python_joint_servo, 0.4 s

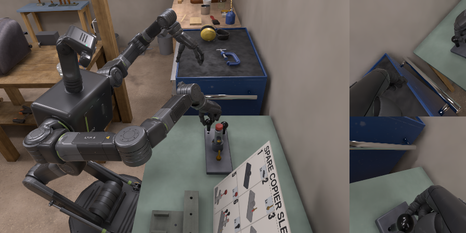R joints 108 -2 -90 73 -104 61 -143, 545 183 908, 0 0 -100, 73 69 0, 16, tips 15 25 124, 15 68 125, 7 45 62, -10 43 56, -22 42 50. L joints 27 93 25 114 94 -93 25, 393 430 1058, 0 0 -100, -100 0 0, 96, tips 15 12 123, 21 -106 124, 4 -106 125, -13 -107 122, -28 -104 102. Torso joints 175. Base. Camera 681 -625 1617, -26 72 -64, 95 30 -6
right.servo_j([1.886, -0.042, -1.570, 1.273, -1.810, 1.068, -2.491])
right.gripper.move(0.016)
right.move_thumb(0.015, 0.025, 0.124)
right.move_index(0.015, 0.068, 0.125)
right.move_middle(0.007, 0.045, 0.062)
right.move_ring(-0.010, 0.043, 0.056)
right.move_little(-0.022, 0.042, 0.050)
left.servo_j([0.465, 1.615, 0.428, 1.982, 1.637, -1.620, 0.429])
left.gripper.move(0.096)
left.move_thumb(0.015, 0.012, 0.123)
left.move_index(0.021, -0.106, 0.124)
left.move_middle(0.004, -0.106, 0.125)
left.move_ring(-0.013, -0.107, 0.122)
left.move_little(-0.028, -0.104, 0.102)
torso.move(0.175)
base.move(0.000, 0.000, 0.000)

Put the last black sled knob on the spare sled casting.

right.servo_j([1.871, -0.041, -1.582, 1.279, -1.826, 1.055, -2.481])
right.gripper.move(0.001)
right.move_thumb(0.015, 0.042, 0.120)
right.move_index(0.017, 0.051, 0.120)
right.move_ring(-0.010, 0.042, 0.057)
